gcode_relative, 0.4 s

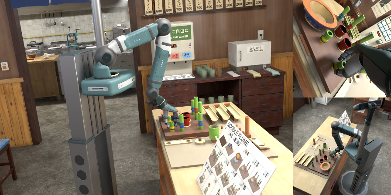R 324 215 81, 8 -14 -99, 64 77 -5, 31, tips 15 23 125, 24 69 126, 6 70 126. Base. Camera 880 -1406 736, -38 88 -27, 92 37 -8

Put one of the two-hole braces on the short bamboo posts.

G91 G1 X0.1 Y0.2 Z19.0 A0.0 B0.0 C0.0 S33.4
M100 (thumb) -0.8 1.4 -0.1
